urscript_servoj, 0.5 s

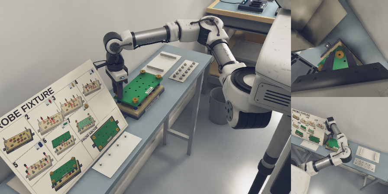R joints 56 105 -91 103 -75 86 166, 737 -34 87, 0 0 -100, 86 -50 0, 35. Torso joints 636. Base. Camera 209 619 710, 41 -68 -61, -86 -51 -1
servoj([0.9825, 1.8334, -1.5795, 1.7957, -1.3176, 1.5029, 2.9005])
rq_move(173)
set_torso([0.636])
set_base([0.000, 0.000, 0.0000])

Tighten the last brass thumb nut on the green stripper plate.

servoj([0.9821, 1.7895, -1.5475, 1.7958, -1.3518, 1.5432, 2.2399])
set_base([0.000, 0.000, -0.0001])
